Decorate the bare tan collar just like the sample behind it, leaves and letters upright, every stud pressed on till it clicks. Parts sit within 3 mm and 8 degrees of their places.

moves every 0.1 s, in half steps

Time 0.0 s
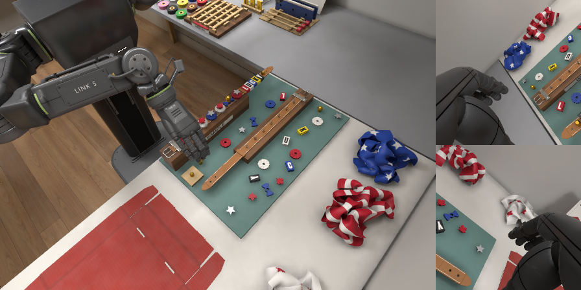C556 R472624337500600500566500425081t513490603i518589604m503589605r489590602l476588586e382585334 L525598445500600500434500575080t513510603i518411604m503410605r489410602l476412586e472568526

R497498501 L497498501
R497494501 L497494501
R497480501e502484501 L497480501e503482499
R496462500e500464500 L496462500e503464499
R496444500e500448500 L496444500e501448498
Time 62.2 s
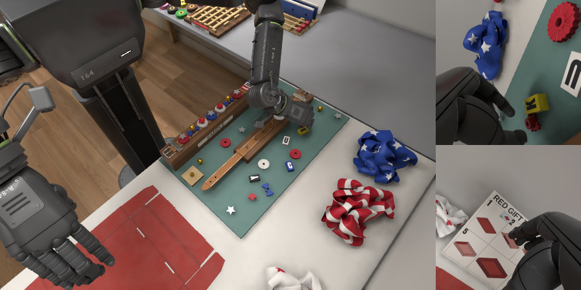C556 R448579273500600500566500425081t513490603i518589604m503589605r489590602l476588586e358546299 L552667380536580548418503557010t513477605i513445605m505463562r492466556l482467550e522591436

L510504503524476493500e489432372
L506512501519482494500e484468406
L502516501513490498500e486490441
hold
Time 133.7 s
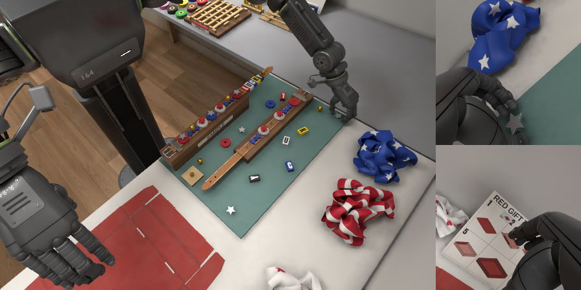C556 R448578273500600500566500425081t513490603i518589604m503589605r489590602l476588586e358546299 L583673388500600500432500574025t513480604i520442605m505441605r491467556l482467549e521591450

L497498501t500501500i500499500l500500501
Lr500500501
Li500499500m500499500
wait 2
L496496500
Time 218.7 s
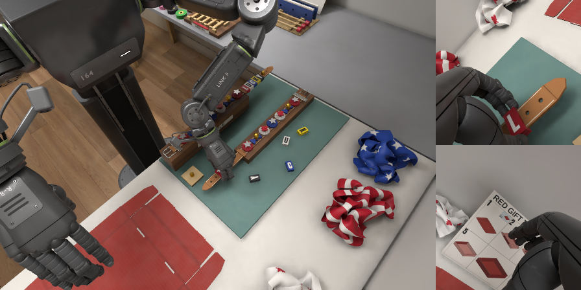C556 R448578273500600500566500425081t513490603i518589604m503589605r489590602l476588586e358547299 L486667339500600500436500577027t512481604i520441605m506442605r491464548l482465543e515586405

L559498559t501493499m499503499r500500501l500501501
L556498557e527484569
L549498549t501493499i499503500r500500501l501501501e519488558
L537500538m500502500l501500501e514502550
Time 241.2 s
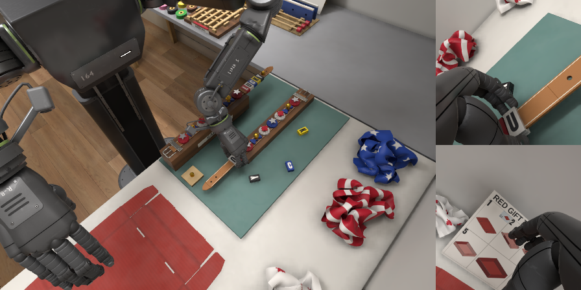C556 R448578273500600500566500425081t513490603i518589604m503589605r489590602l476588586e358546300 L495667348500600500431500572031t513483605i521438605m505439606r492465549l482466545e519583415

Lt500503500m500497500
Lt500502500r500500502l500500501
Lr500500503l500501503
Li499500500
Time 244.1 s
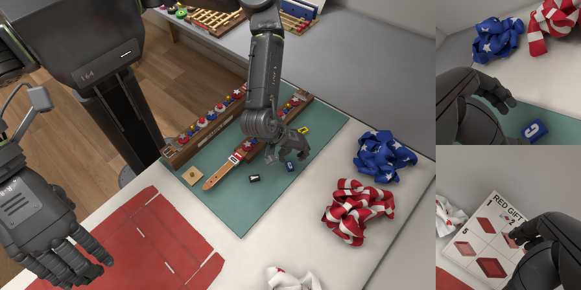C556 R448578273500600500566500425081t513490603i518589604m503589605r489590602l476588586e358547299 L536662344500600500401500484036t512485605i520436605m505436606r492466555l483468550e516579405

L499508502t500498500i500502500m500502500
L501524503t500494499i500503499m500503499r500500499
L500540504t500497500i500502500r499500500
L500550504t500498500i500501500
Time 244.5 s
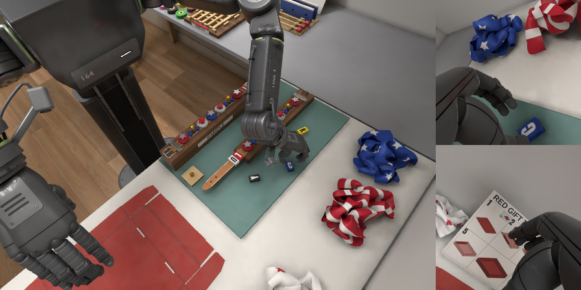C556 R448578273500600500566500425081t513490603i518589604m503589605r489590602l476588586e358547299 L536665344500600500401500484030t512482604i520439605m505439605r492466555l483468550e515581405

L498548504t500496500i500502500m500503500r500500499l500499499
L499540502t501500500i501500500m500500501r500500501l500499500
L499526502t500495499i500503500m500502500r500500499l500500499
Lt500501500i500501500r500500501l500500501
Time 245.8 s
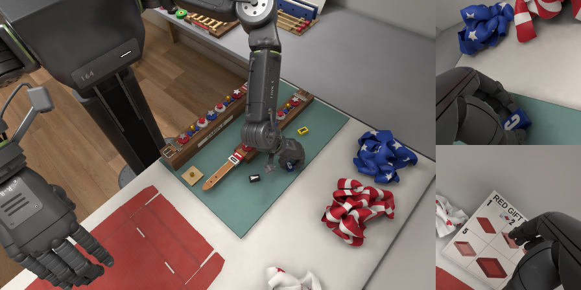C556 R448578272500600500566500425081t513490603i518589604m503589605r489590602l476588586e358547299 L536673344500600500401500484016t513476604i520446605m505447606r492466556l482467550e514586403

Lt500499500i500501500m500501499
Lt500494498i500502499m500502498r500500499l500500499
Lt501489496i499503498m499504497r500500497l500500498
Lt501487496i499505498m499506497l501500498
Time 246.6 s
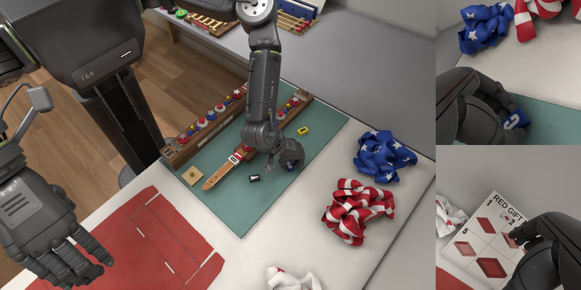C556 R448578273500600500566500425081t513490603i518589604m503589605r489590602l476588586e358547299 L536673344500600500401500484013t513474604i520448605m505449605r492466552l483467547e514586403

L499488502500506500500
L499488502500534500500r500500498l500500498
L498492504500568500500e525494552
L500496504500592500500e531504573
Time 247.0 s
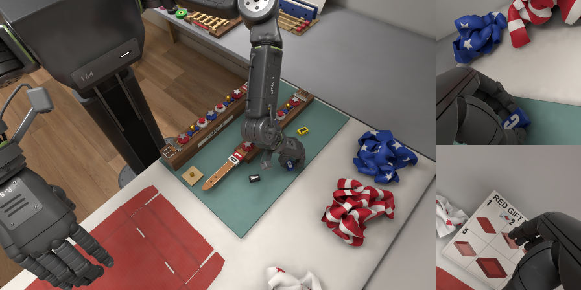C556 R448579272500600500566500425081t513490603i518589604m503589605r489590602l476588586e358547299 L536672344500600500400500500013t513474604i520448605m505449605r492467550l482467545e516585407

L501498503499604502500r500499498l500499499
L501498503499606502500e527514587
L499498502499608502500
L498498504498608499500
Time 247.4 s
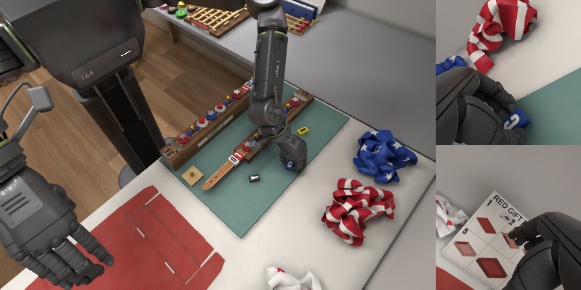C556 R448578273500600500566500425081t513490603i518589604m503589605r489590602l476588586e358546299 L536672344500600501418499557013t513474604i520448605m505449605r492466548l482466544e521586421

L499498502498606499500r500499499l500499499e510498546
L499498502497592501500e506498528
L499498502497578501500e502494508
L501496503497566501500e500488496
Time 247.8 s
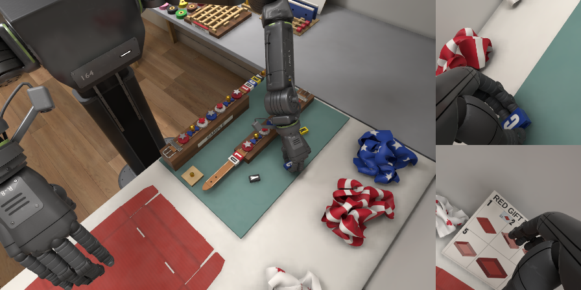C556 R448578273500600500566500425081t513490603i518589604m503589605r489590602l476588586e358546299 L536672344500600501462499592013t513474604i520448605m505449605r492465547l482465543e522585427

L502496501498562499500e500512500
L501496498498562499500
L498498499498564499500e495576522
L497498501497560501500
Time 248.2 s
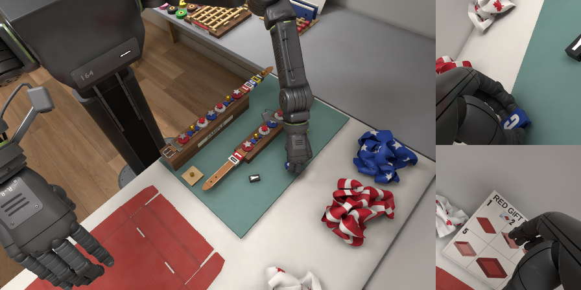C556 R448578273500600500566500425081t513490603i518589604m503589605r489590602l476588586e358546299 L537672344501600501497499600013t513474604i520448605m505449605r492465547l482465543e522589428

L498504504497540501500
L498508504
hold
L497504501
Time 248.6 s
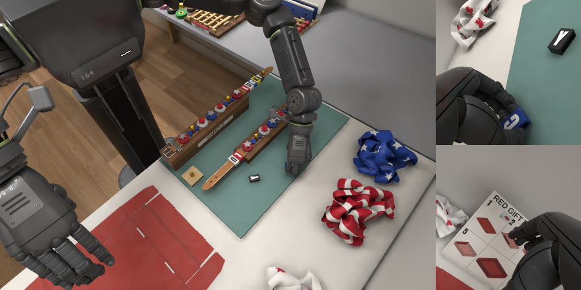C556 R448578273500600500566500425081t513490603i518589604m503589605r489590602l476588586e358546299 L537673344500600500515500599013t513474604i520448605m505449605r492465547l482465543e521596430

hold
hold
hold
Lt500494498i500503499m500503499r500499500
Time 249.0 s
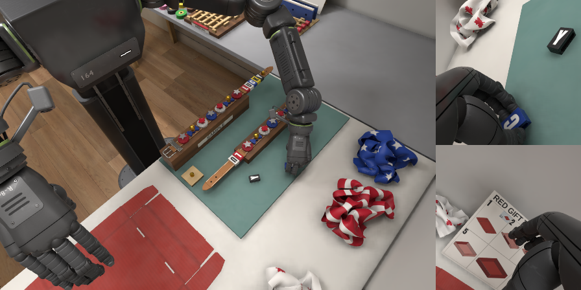C556 R448578273500600500566500425081t513490603i518589604m503589605r489590602l476588586e358546299 L536673344501600500515500599013t513474604i520448605m505449605r492465547l482465543e521596430

Lt500499500i500501500m500501500r500499500
Lt500501500i500499500m500499500r500501500
Lt500501500i500498500m500498500r500501500
Lt500502500i500497500m500497500
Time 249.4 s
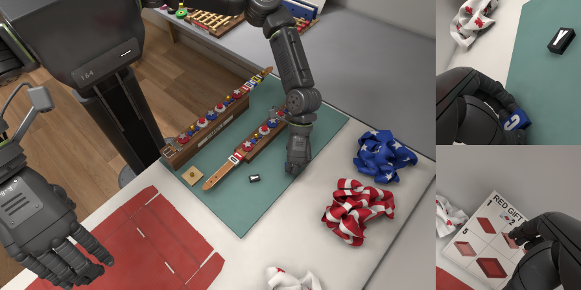C556 R448578273500600500566500425081t513490603i518589604m503589605r489590602l476588586e358546299 L536673344501600500515500599016t513476604i520447605m505447605r492465547l482465543e521596430

Lt500502500i500497500m500497500
Lt500503500i500496500m500496500
Lm500495500r500500502l500500502
Lt500502500i500497500r500501505l500501503
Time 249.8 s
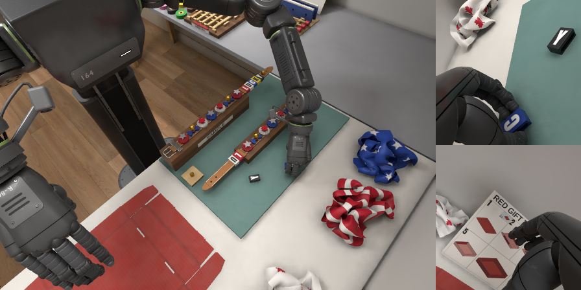C556 R448578273500600500566500425081t513490603i518589604m503589605r489590602l476588586e358546299 L536673344501600500515500599023t513479604i520443605m505443605r492465548l482465543e521596430

Lr500501504l501503504
L499488502l501502504
L499466502r500500502
L499446502l500500502
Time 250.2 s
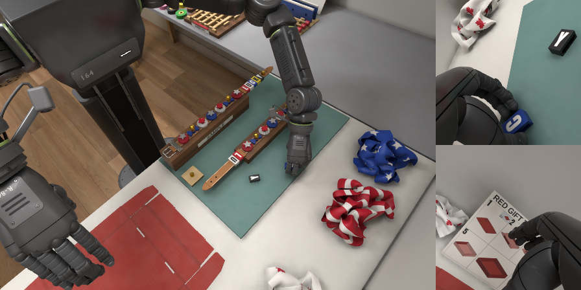C556 R448578273500600500566500425081t513490603i518589604m503589605r489590602l476588586e358546299 L537672344501600500515500599026t513480604i520441605m505441605r492466552l482467548e521595430

L496438503
L496444503502490501500r500500502l500500501
L497464501502462501500l500500501
L497484501502436501500
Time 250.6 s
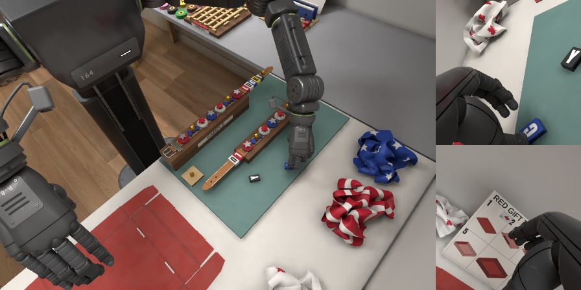C556 R448578273500600500566500425081t513490603i518589604m503589605r489590602l476588586e358546299 L536663344501600500511500599026t513480604i520441605m505441605r492466554l482467549e522589433

L496496503500420500500r499500501e503472504
L495498502497412501500
L497498501497406501500
L501496498496398498500
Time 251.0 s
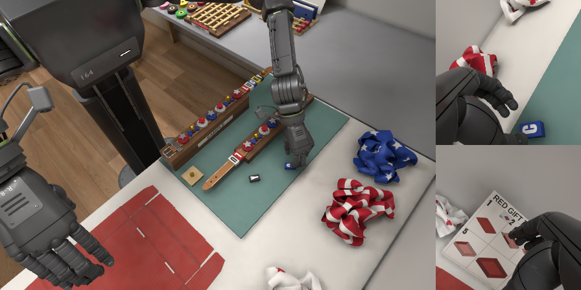C556 R448578273500600500566500425081t513490603i518589604m503589605r489590602l476588586e358546299 L536662344499600501460498592026t513480604i520441605m505441605r491466555l482467550e522587434

L501496498497394496500
L501496498497392496500e491524448
L498496499499392497500
L497498501500394500500e485508422
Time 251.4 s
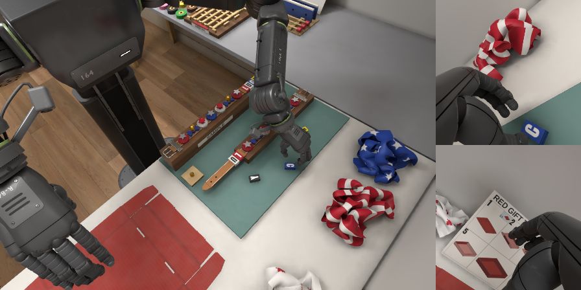C556 R448578273500600500566500425081t513490603i518589604m503589605r489590602l476588586e358546299 L537662344500600500418500558026t513480604i520441605m505441605r491466555l482467550e521591427

L496498503500414500500e486496429
L496498503501448498500
hold
L499498502
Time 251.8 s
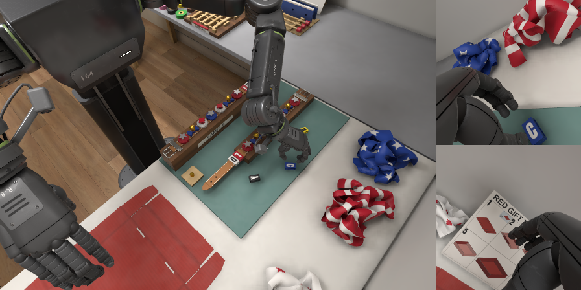C556 R448579272500600500566500425081t513490603i518589604m503589605r489590602l476588586e358546299 L536662344500600499401500516026t513480604i520441605m505441605r491466555l482467550e520590419

hold
hold
L501518503500496500500t500504500i500496500m500496500e496502486
L501534503500492500500t500507500i500494500m500494500e493504476
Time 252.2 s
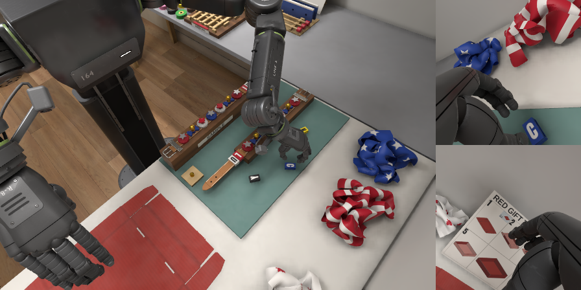C556 R448578273500600500566500425081t513490603i518589604m503589605r489590602l476588586e358546299 L536662344500600500401500515027t513480604i520440605m505440605r491466555l482467550e520590418

L501548503500492500500e490512472
L501550503500494500500
L501544503
L499532502
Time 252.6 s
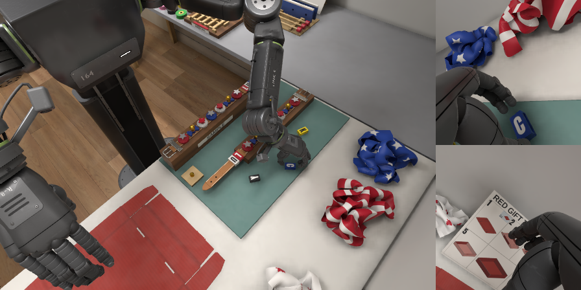C556 R448578272500600500566500425081t513490603i518589604m503589605r489590602l476588586e358546299 L537671344500600500401500511038t512487604i520435605m505435605r491466555l482467550e518592415

L499518502
hold
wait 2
Lt500497500i500502500m500503500
Lt500495500i500504500m500505500
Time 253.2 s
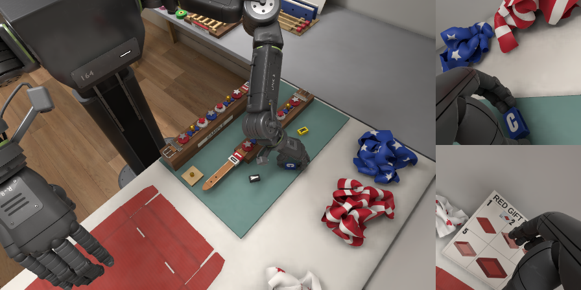C556 R448578273500600500566500425081t513490603i518589604m503589605r489590602l476588586e358546299 L537673344500600500401500511038t512486604i520435605m505435605r491466555l482467550e518594414

Li500504500m500505500
Lt500496500i500504500m500505500
Lt500496500i500504500m500505500
Lt500499500i500504500m500506499
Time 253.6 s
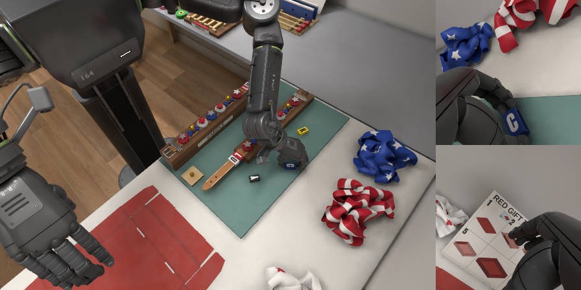C556 R448578273500600500566500425081t513490603i518589604m503589605r489590602l476588586e358546299 L537673344500600500401500511028t513482604i520441605m505441606r491466555l482467550e518594414

Lt500501500i500504500m500500499
Lt500496499i499500500m500502499
Lt501489498i499501500m500503499r500500498l500499499
Lt501485497i499502499m500506498l501500498
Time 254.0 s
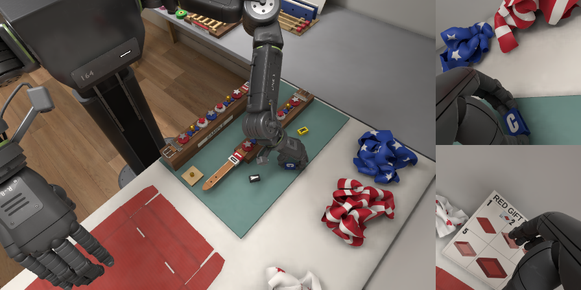C556 R448578273500600500566500425081t513490603i518589604m503589605r489590602l476588586e358546299 L537673344500600500401500511027t513481604i519441605m506441605r491466554l482467549e518594414

Lt501488498i500504499r500500497
Li500506499m499508498l501500498
Lr500500498l501500498
L499486502r500500498
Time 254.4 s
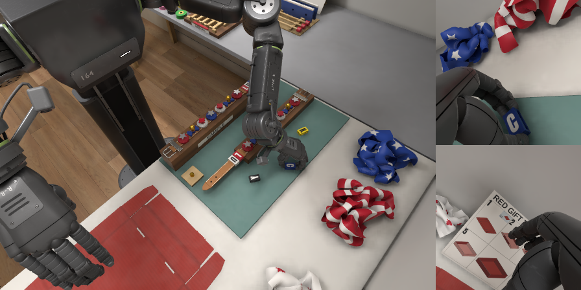C556 R448578273500600500566500425081t513490603i518589604m503589605r489590602l476588586e358546299 L537673344500600500401500511026t513481604i520442605m505442605r491466552l483467547e518594414

L499462502t500488498m500507498r500500498l500500498
L499430502e510454507
L497398501r500500498l500500498e511418506
L477392497500506500500e508408498
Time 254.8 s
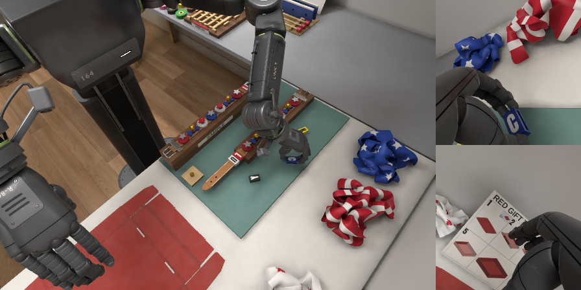C556 R448578273500600500566500425081t513490603i518589604m503589605r489590602l476588586e358546299 L537661344501600500401501511026t513481605i520442605m505442605r492467549l482467545e519587416

L442410485502516501500e498414487
L405442475502528501500e490436472
L380472466502536501500r500499499l500499499e482458457
L368490464502540501500e479476450
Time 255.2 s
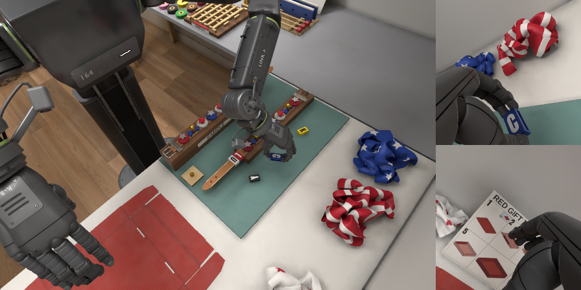C556 R448578273500600500566500425081t513490603i518589604m503589605r489590602l476588586e358546299 L521652339501600500404501526026t513481605i520442605m505442605r492466548l482467544e518575412

L364498462502542501500
L361498463501542503500e468488436
L362498461499542502500r500499499l500499499e460478429
L362498461499542502500e455480426
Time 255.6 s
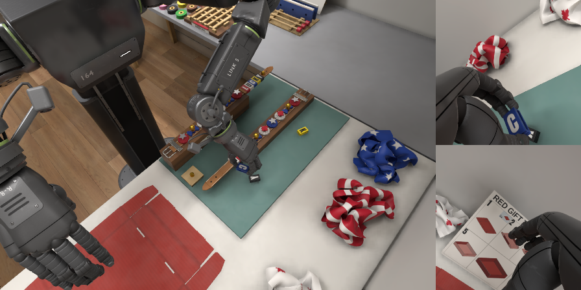C556 R448578273500600500566500425081t513490603i518589604m503589605r489590602l476588586e358546299 L498652332501600500413501549026t513481605i520442605m505442605r492465548l482466543e514572402

L364500462500542500500e455494431
L364502462500542500500e452506432
L365506465499540502500e452512436
L386528471499534502500e454532442
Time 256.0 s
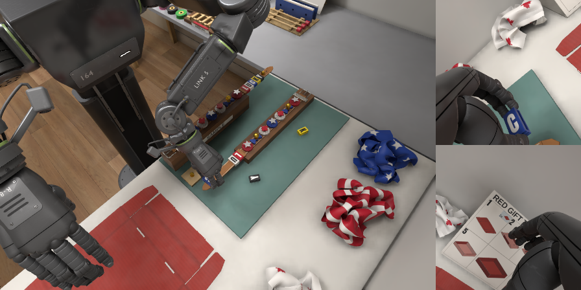C556 R448578272500600500566500425081t513490603i518589604m503589605r489590602l476588586e358546299 L478652325501600500425501567026t513481605i520442605m505442605r492465547l482465543e506572390

L426562481499522502500e470560459
L464582492499512502500e481568476
L489580499
L498558504
